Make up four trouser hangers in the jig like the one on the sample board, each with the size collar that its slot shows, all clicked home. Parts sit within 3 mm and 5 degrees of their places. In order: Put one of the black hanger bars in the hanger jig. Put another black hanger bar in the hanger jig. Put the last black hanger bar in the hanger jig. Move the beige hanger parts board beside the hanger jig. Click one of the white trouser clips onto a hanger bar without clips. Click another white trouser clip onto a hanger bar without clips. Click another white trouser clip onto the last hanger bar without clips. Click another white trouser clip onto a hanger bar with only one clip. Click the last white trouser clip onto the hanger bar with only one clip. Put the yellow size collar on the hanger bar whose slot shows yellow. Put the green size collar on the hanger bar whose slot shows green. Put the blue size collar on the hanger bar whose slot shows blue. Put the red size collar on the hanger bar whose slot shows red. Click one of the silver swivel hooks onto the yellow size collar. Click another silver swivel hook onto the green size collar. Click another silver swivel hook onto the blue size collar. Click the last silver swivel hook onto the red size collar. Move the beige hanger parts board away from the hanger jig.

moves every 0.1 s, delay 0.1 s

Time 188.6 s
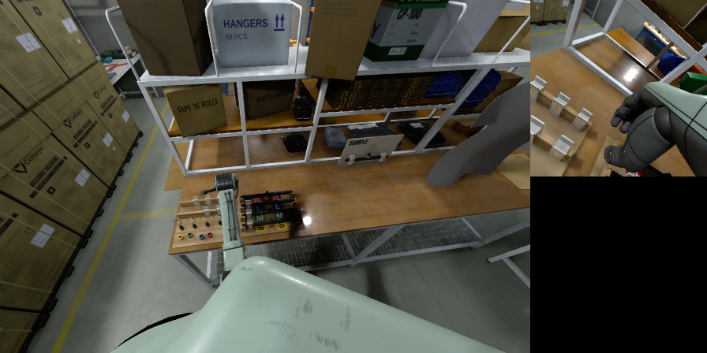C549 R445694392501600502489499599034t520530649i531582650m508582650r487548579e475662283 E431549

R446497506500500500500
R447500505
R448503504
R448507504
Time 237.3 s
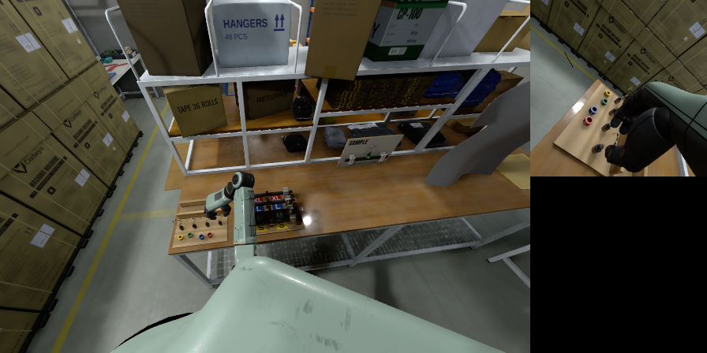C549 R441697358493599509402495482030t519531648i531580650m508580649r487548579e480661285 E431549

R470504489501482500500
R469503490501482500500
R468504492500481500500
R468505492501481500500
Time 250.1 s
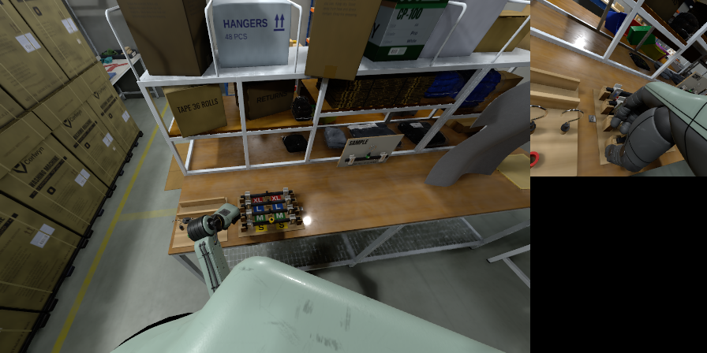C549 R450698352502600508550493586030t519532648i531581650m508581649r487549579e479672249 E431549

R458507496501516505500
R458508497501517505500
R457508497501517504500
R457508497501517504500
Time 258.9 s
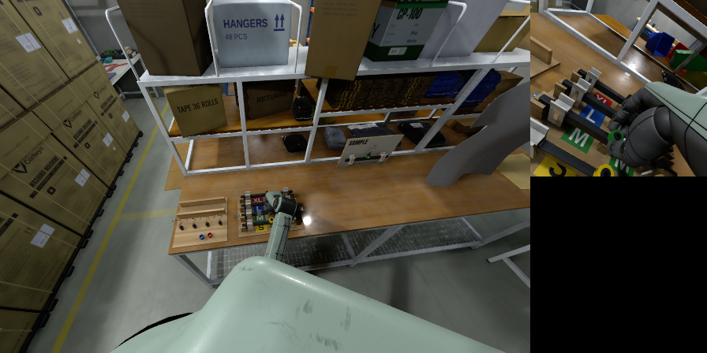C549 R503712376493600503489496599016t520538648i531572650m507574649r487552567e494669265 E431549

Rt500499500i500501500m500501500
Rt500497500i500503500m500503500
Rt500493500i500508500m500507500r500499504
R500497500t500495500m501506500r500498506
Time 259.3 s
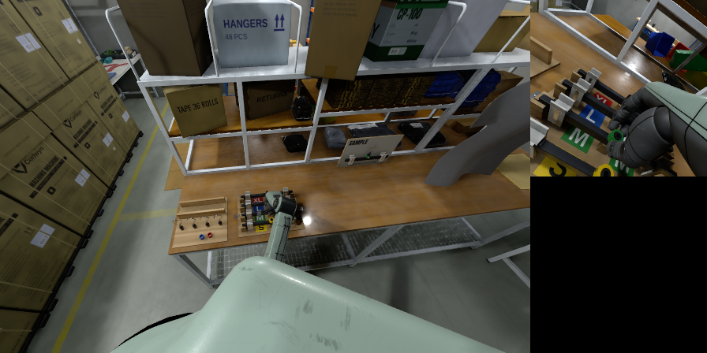C549 R503712376493600503489496599020t520536648i531575650m507576649r487552567e494669265 E431549

R500487499i500504500m501503500r500499506
R498477498r500499507
R488472492i499500500r500499506
R475474486m500500501r500499505
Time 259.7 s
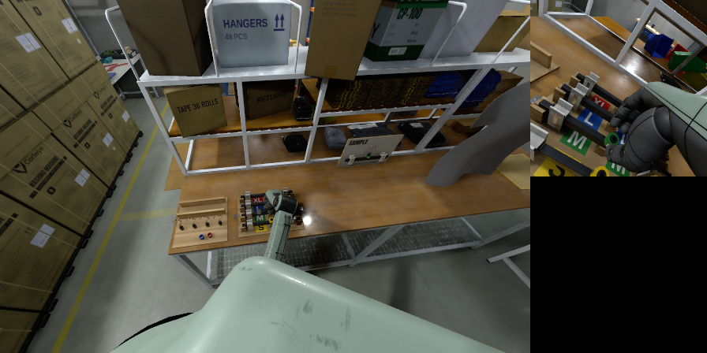C549 R502704375494600504489496599029t520532648i531580650m508581649r487550576e493669264 E431549

R463482480499500499500
R455490477
R452496477500500499500
R452499478499500498500
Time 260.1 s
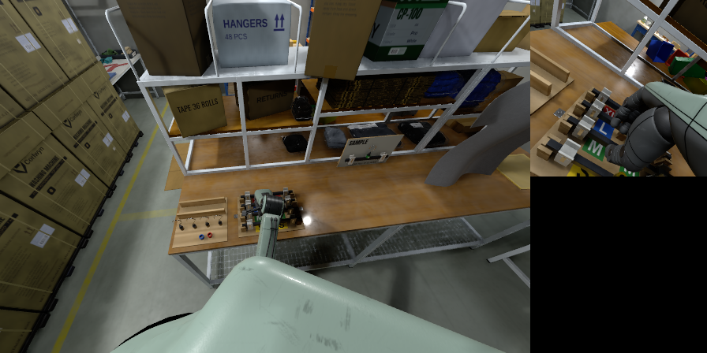C549 R485697367495600503489496599030t520532648i530580650m508581650r487549579e487671255 E431549

R453501480
R453502481
R451503482500500499500
R449505483
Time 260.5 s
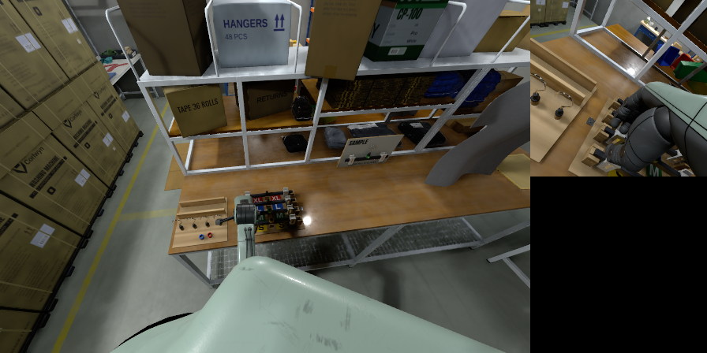C549 R464698358498600503490497599030t520532648i530580650m508581650r487549579e484672248 E431549

R449506485500499499500
R450508486499499499500
R451510487499500499500
R451513488
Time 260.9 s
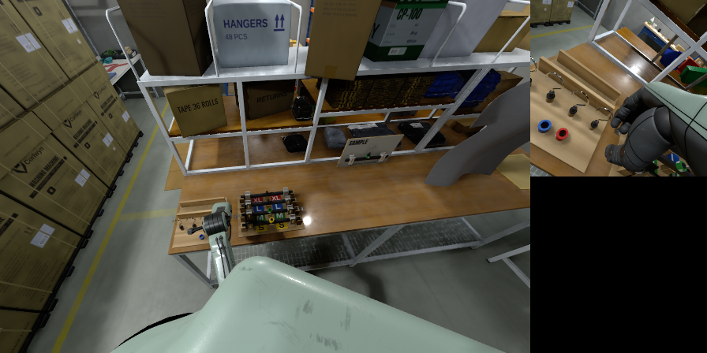C549 R441701351501600502489498599030t520532648i530580650m508581650r487549579e482672247 E431549

R452517490500500500500
R454520492500500499500
R463522494
R474524495
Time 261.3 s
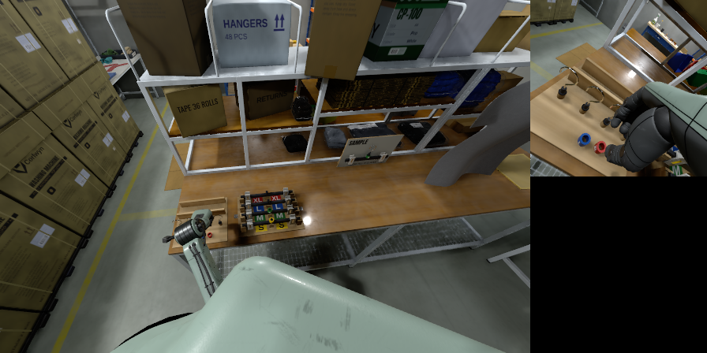C549 R420709347503600502490498599030t520532648i530581650m508581650r487549579e477672250 E431549

R487522497
R497518499
R501510500
hold
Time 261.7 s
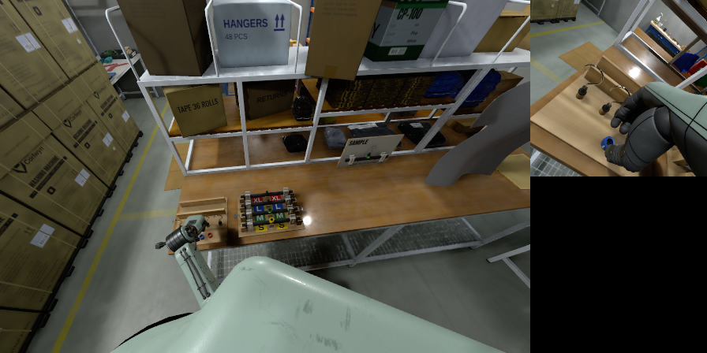C549 R415718346503600502490499599030t520532648i530580650m508581650r487549579e477672249 E431549

hold
hold
hold
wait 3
R502507502t500501501i500498500m500497500
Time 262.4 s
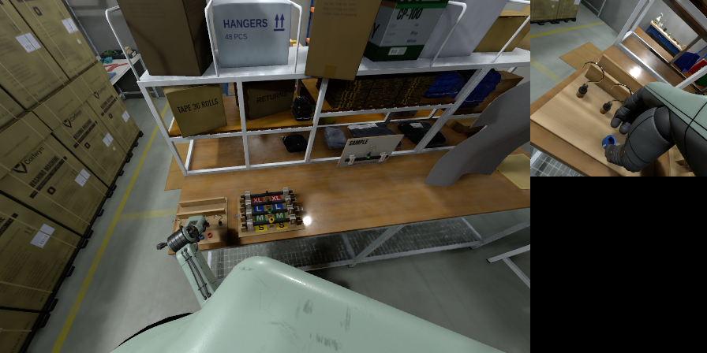C549 R415718346502600502490498599030t520532648i530580650m508581650r487549579e477672249 E431549

R503515504t500504501i500495500m500494500
R502517503t500504500i500495500
R501515501t500506500i500495500m500494500
R501509500t500506500i500495500m500494500
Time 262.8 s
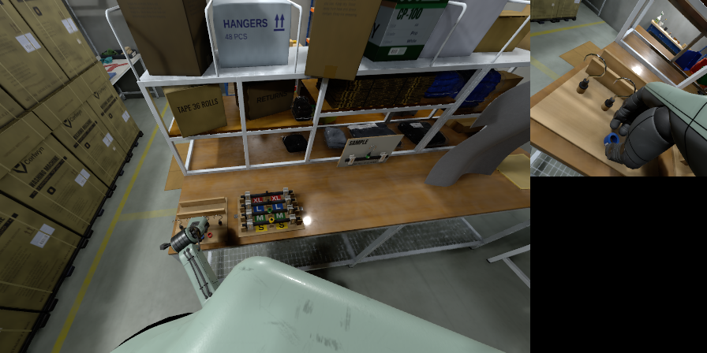C549 R416724348502600502490498599021t520535649i530576650m508575650r487549579e477672249 E431549

Rt500500499i500495500m500497500
Rt500499499i500494500m500500499
Rt500507498i500499499m500497498
Rt501514498i500498499m500494498r500500498
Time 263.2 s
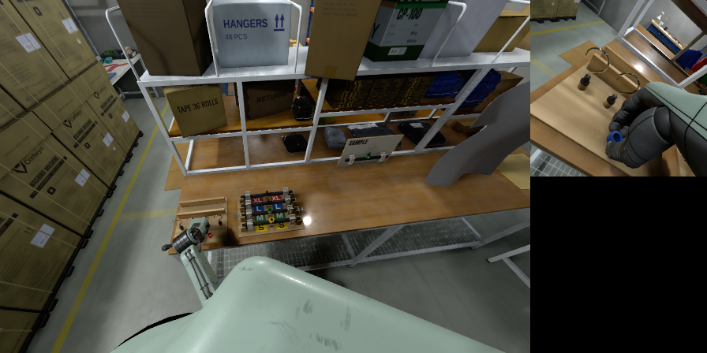C549 R416726348502600502490498599018t520535649i531570650m508573650r487549579e477672249 E431549

Rt501516497i499498499m500493498r500500496
Rt501513497i499496499
Ri499495498m499492497r500500497
R500499500t500511497r500500497
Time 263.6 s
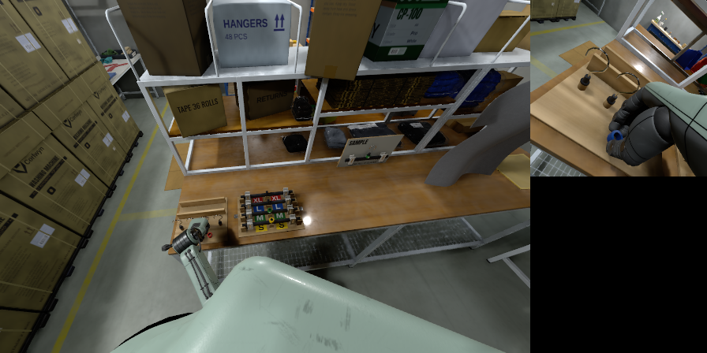C549 R416726348502600502490498599015t520539649i531572650m509574651r487549576e477672249 E431549

R500490501r500500497
R501478501r500501497
R503467500r500501497
R507462501t501512496m500491496r500501497
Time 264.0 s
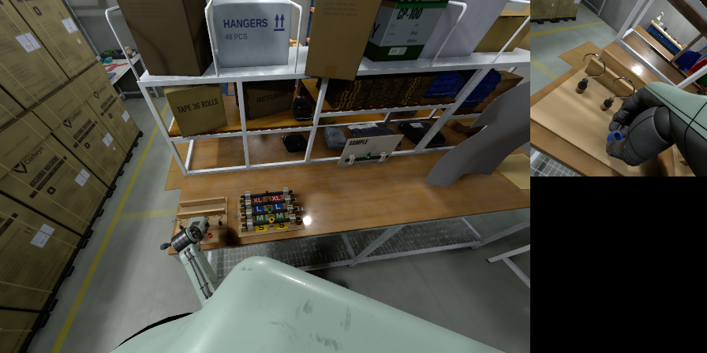C549 R417719348502600502490498599015t520539649i531571650m508573651r487550572e477672249 E431549

R520465507499499500500t501514496i499495498r500501497
R534471513498499501500t501516495i499494498m500490496
R544478517497500502500m499490496r500501498
R546484518496500502500
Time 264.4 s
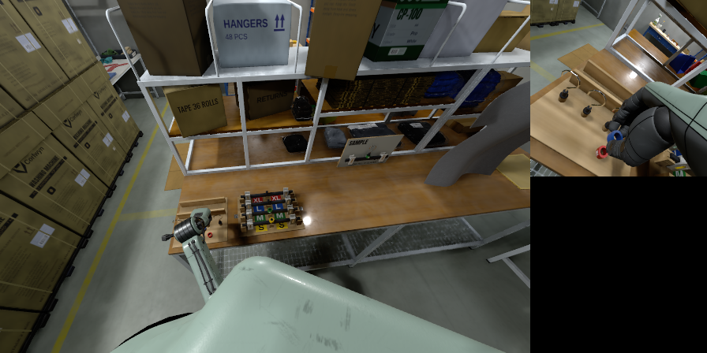C549 R428704352500600501489499599014t520539649i531571649m509573650r487551568e479672251 E431549

R546487519496500501500
R546489521496500501500
R545489523496501502500
R545488524496501502500
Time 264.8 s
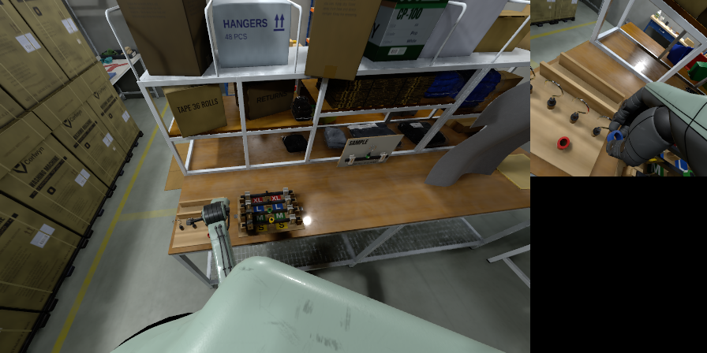C549 R449699360497600494488505599014t520539649i531571649m508573650r487551567e481671259 E431549

R545490525496500501500
R545493525496500501500
R545497525497500502500
R545499525497500502500
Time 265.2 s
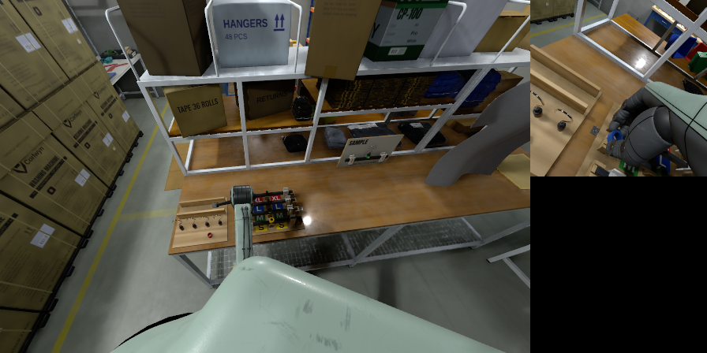C549 R469695371494599488488511599014t520539649i531571649m508573650r487551567e486667271 E431549

R544500526496500501500
R541500528497501501500
R540505530497501502500
R539510531497500501500
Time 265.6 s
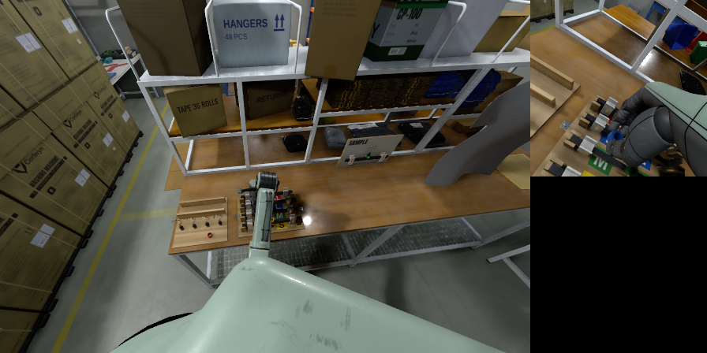C549 R488695382490598482488516598014t520539649i531571649m508573650r487551567e494660286 E431549

R533514527499500500500
R525516521500500500500
R515517511
R506515504
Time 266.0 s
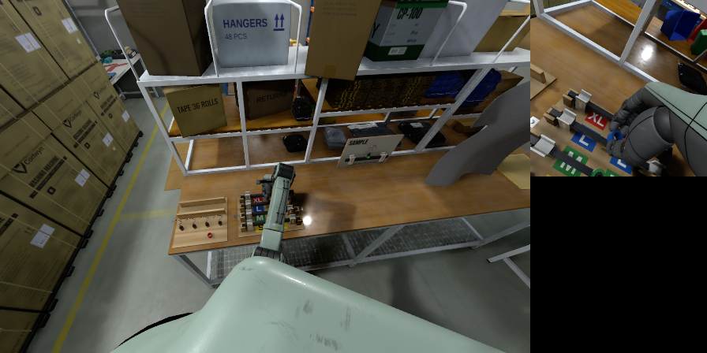C549 R501702393488597479487520597014t520539649i531571649m508573650r487551567e499654295 E431549

R501509501
Rt500514496i499495498m500491496
Rt499511497i499496499m500492497
hold
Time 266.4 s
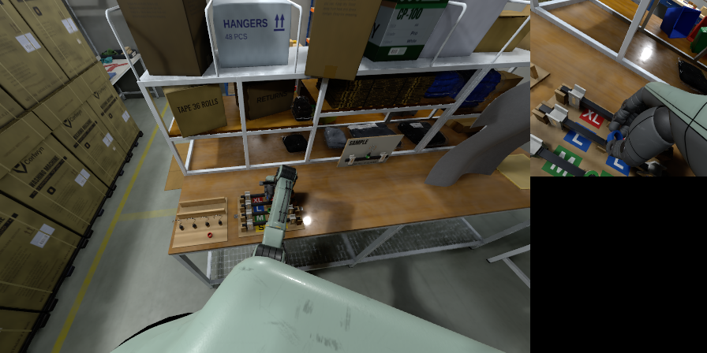C549 R502705394489597480488519597014t520539649i531571649m508573650r487551567e500654295 E431549

R500501499
R500503497500500499500
R499505496500500498500
R497504496500500498500
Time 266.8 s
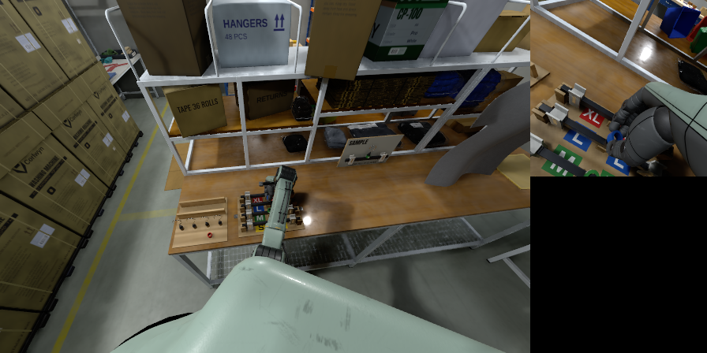C549 R502706393490597480488519597015t520539649i530571650m508573651r487551567e499655293 E431549

R497502496
R498502497500500499500
R499503499502500498500
R499503499508500496500
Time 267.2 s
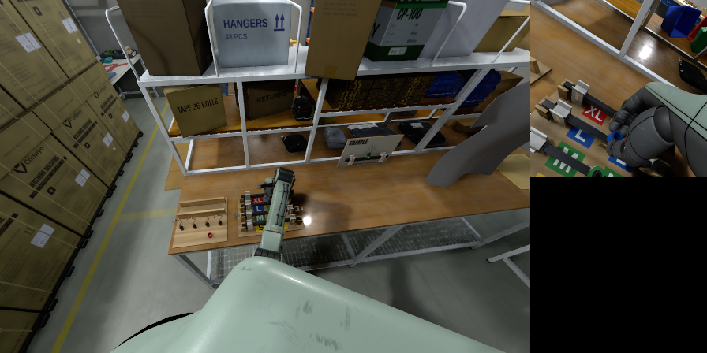C549 R502707392492598480488519598015t520539649i530571650m508573651r487551567e498657291 E431549

R498502497511500494500
R498501497508500495500t500512497
hold
hold
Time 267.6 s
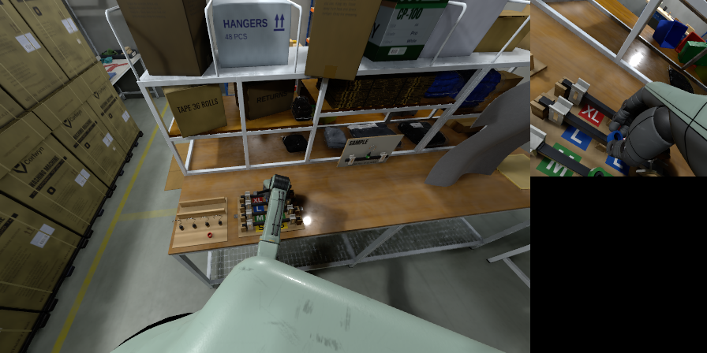C548 R501708392499600492489508599015t520539649i530571650m508573651r487551567e496661285 E431549

hold
R500500500
hold
R499501498503500498500
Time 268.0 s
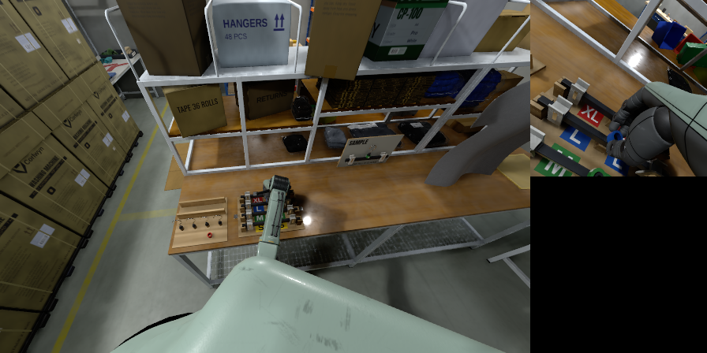C549 R501708391499600492489508599015t520539649i530571650m508573651r487551567e495661284 E431549

R499503498508500495500
R499506498508500495500t501513496m499491496
R499507499t501514496i499495499m499490496
R500506500501500499500
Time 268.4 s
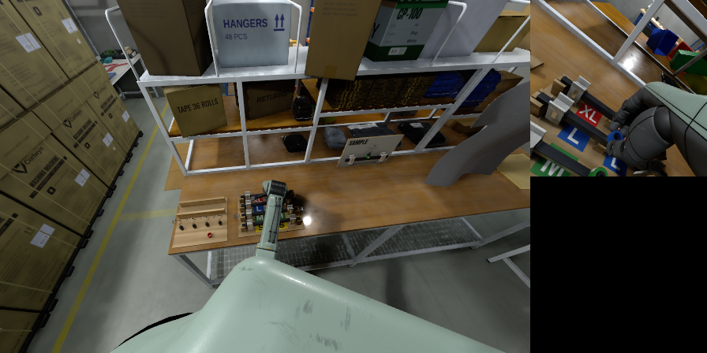C549 R501710391505600501489500599014t520539649i530571650m508573650r487551567e493664279 E431549

R500503500
hold
Rt500512497i500496499m500492497
hold
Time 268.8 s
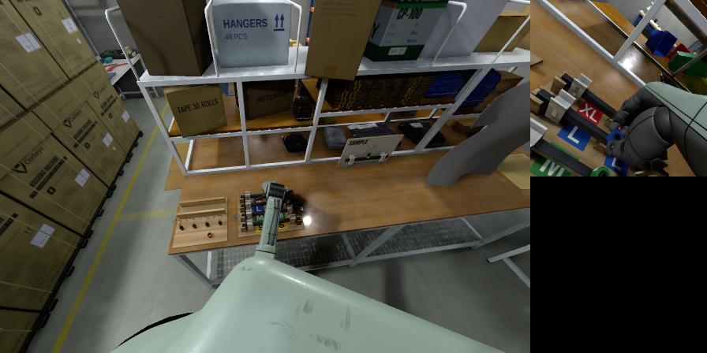C549 R501711391505600501489499599014t520539649i530571650m508573650r487551567e493664278 E431549

hold
hold
R500501500
hold
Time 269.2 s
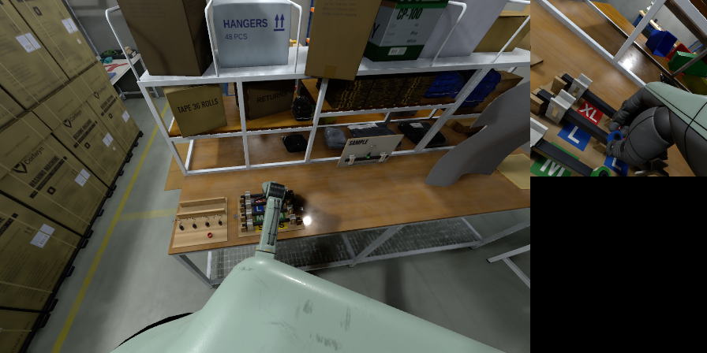C549 R501711391505600501489499599014t520538649i531571650m508573651r487551567e493664278 E431549

Ri499496498m500491496
Rt501514496
Rt500513496
Rt500509498i499498500m500494498
